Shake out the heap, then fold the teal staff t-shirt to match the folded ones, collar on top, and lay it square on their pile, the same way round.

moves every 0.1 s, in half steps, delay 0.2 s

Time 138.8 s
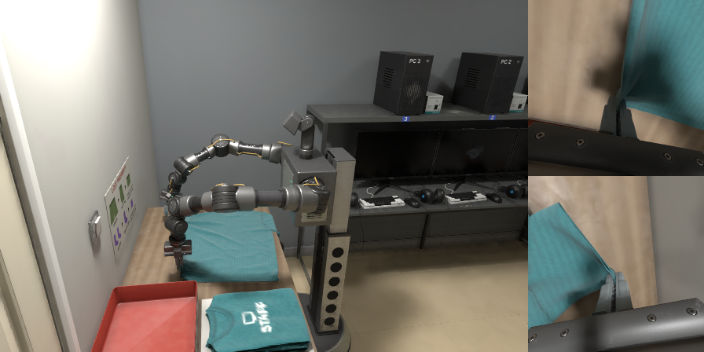C523 R366731671464593493409463483003e441643707 L413735558500600500598500518003e468640540

hold
hold
hold
hold
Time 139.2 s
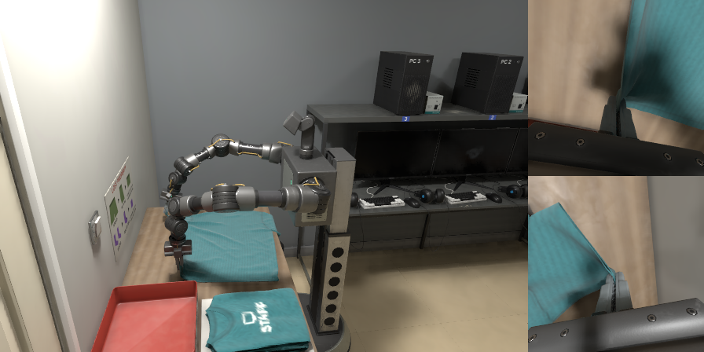C523 R366731671464593493409463483003e441643707 L413736558500600500598500518003e468640540

hold
hold
hold
hold
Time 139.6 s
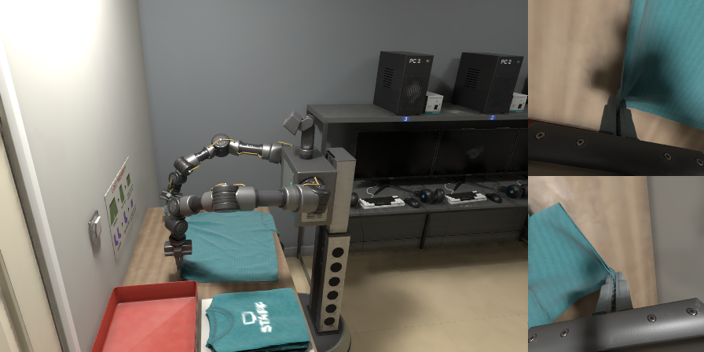C523 R366731671464593493409463483003e441643707 L414735558500600500598500518003e468640540

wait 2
R494500498499500504500 L496500499499500504500
R485500495499500507500 L489500498499500507500
R475500492498500511500 L481500497498500511500
R468500491497500516500 L477500496498500514500
R464500490497500519500 L474500493497500519500
R461498490496502520500 L471500494496500520500
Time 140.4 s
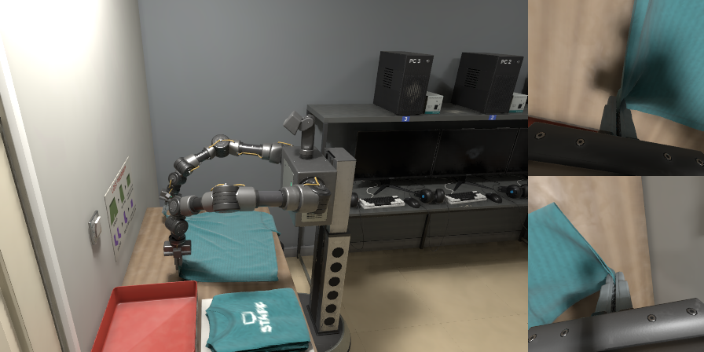C523 R364731670460591492410459483003e441644706 L411735558496600500598504518003e468640539

R461496487496502520500 L470500495496500520500
R458498488496500520500 L469500497497502519500
R458498488496500520500e497530495 L469500497497502519500
R459496489496500520500e497530497 L470498495496500520500
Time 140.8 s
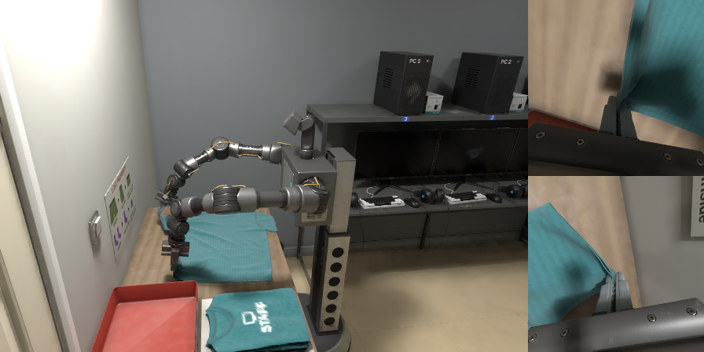C523 R356730668448585491416447485003e441647705 L406736556483598497597517517003e469641536

R464498490497500519500e498526499 L470498495497500519500
R468496491497500519500 L473496495498500517500
R475500492498500514500 L480500496498500514500
R478498495498500511500 L485498495498500511500
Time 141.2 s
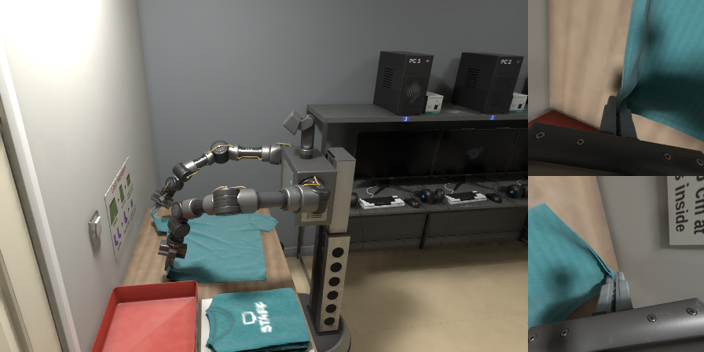C523 R347730666438577489424437486003e440653704 L399735556470595495594530516003e470641535

Le501510493
R496500499
L500498500
hold
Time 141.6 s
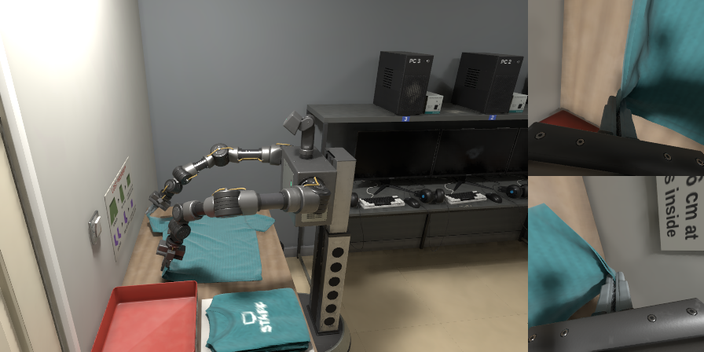C523 R343730665432572488429431487003e440656703 L396735555463593494591537516003e470643533

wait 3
L502498501
hold
hold
L500500500
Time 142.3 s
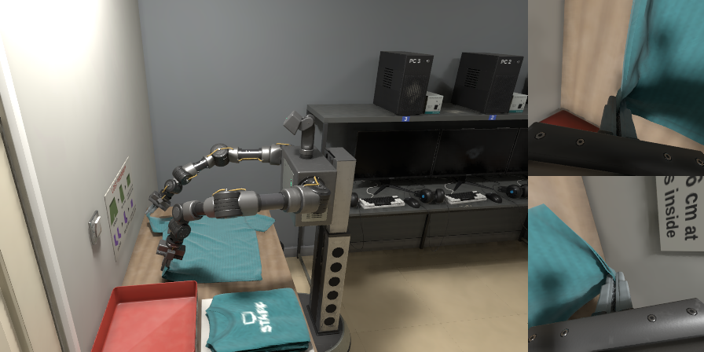C523 R343730664432572488429431487003e440656703 L396735555463593494591537516003e470643533

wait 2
R507488501 L503498500499500502500
R516478500 L503496500
R523466501 L506492500500500503500
R529462504500502497500 L508490499500500503500
R533456505 L511490499499500504500
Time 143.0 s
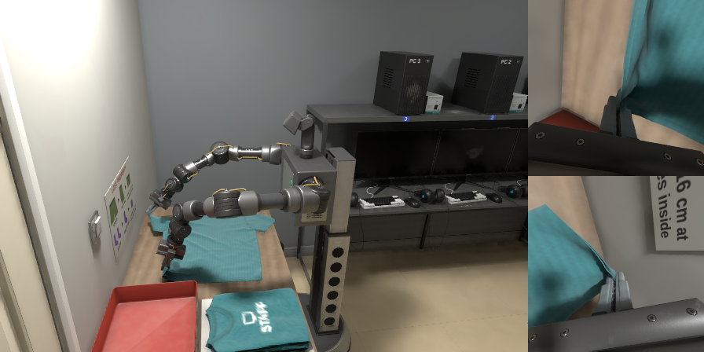C523 R345727665432572488429431487003e440653705 L396735555463593494591538516003e470642532

R536454504500500497500 L511490499
R540456506 L511490499500500503500
R543458505500500497500 L511490499500500503500
R547464504501500496500 L514494499499500504500
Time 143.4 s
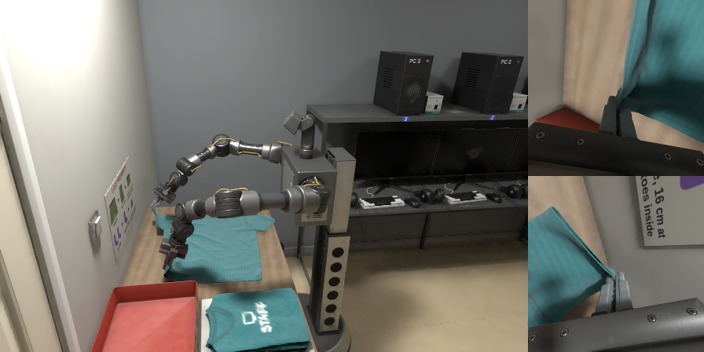C523 R352718665433573488428431488003e441645712 L399733555461592493590540516003e472641530

R550470503 L516496500499500504500
R554474504 L517496499499500504500
R556474509500500497500 L517496499500500506500
R557474510 L518498500499500507500
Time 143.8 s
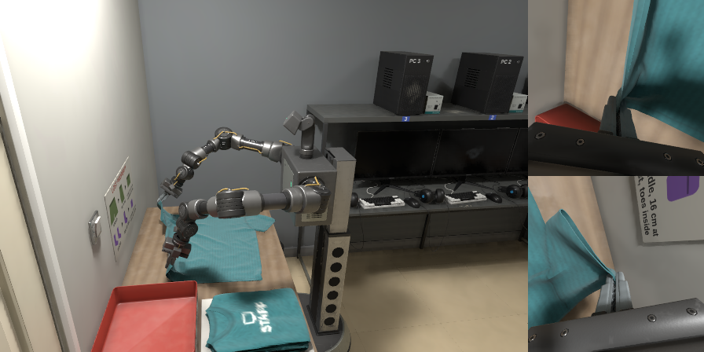C523 R362711666434574488427433487003e444637719 L401732555458590493589543515003e473639527

R559478508 L518498500
R560484504503500497500 L518498500499500504500
R558488503 L518498500499500504500
R560492504501502496500 L520498501499500507500
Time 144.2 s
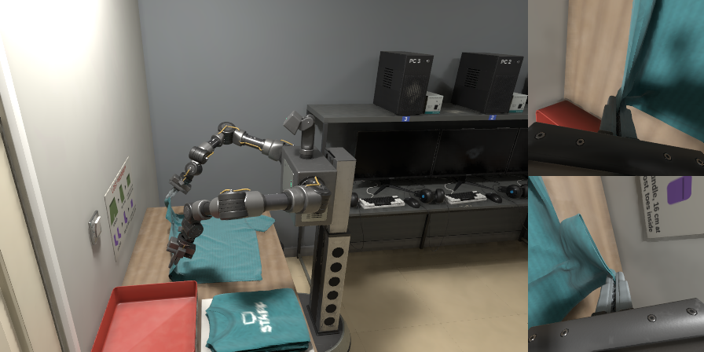C523 R374706668435575488426434487003e447631726 L405731555455589492588546515003e476639524

R560492504 L521498500
R560496504500500497500 L521500500499500504500
R561502505e509484511 L518502500499500504500
R561508505500500497500 L518504500499500504500
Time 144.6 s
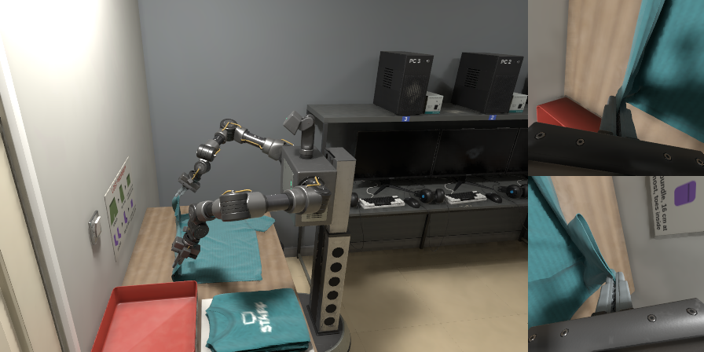C523 R386704669436576489425435487003e449627730 L409731555451587492586549515003e477638521

R560512504 L518506500499500504500
R558518503 L518508500499500504500
R559522506501500498500 L517510502499500504500
R557524507 L517512502499500504500
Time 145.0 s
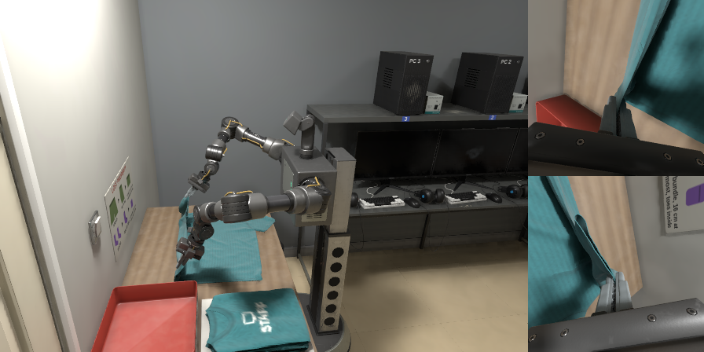C523 R399706670437577489424436487003e450625732 L413732555449585491584552514003e479639519

R556526506500500497500 L517512502499500504500
R554530504501500496500 L517512499500500506500
R554532504e493502481 L515512497
R553530506 L517514499499500504500
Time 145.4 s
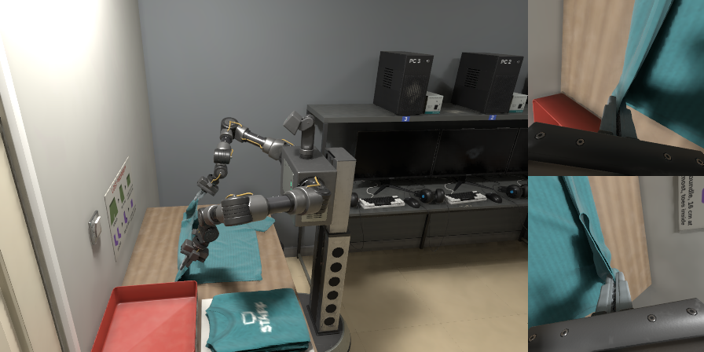C523 R411711671438578489423437487003e450626732 L417734555446584491582555514003e480640517

R551530505 L516514500499500504500
R551534505500500497500 L516512503499500504500e503524490
R549536505 L513510503e505526488
R547540504 L514512502500500503500
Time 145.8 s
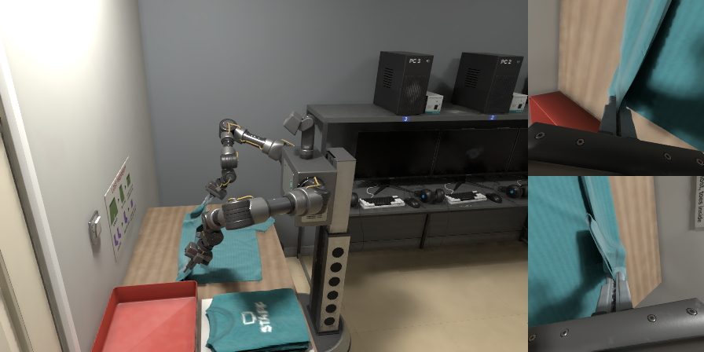C523 R422718672439578489423438487003e448627728 L420737555444582490581557514003e480643515

R546542505503500497500 L513514500499500504500
R546544505 L513516500
R543544505 L511514502500500503500
R543544505500500497500 L511512502500500503500
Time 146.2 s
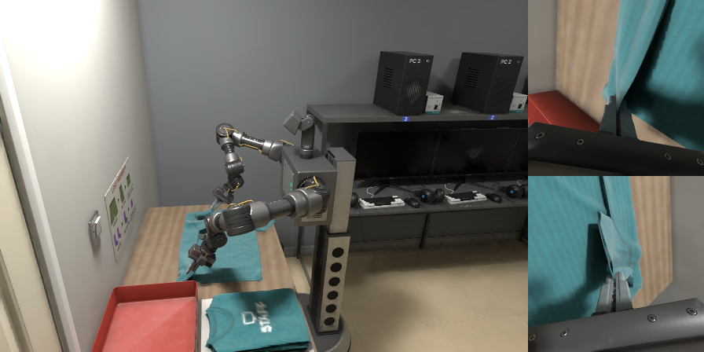C523 R431726673440580490422439486003e445631720 L423740555442581490579559514003e481647513

R542544507e489524427 L511514499
R537544506e492516411 L510514501500500503500
R531542503501500498500e495520414 L510514501
R526534504e497528436 L507510501499500502500
